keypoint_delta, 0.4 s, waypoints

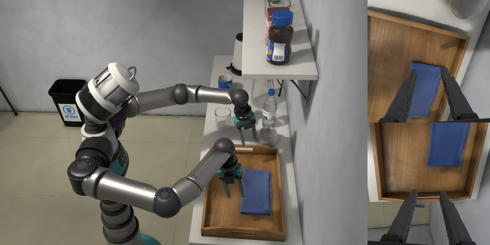R 112 1113 942, 18 98 -2, 97 -18 -15, 39. L 200 1125 1237, 19 98 -1, 96 -19 19, 43. Camera 1285, -4 63 77, 100 7 0

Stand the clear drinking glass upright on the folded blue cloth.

R431480471498500501498501501 L479492537493499520514498490
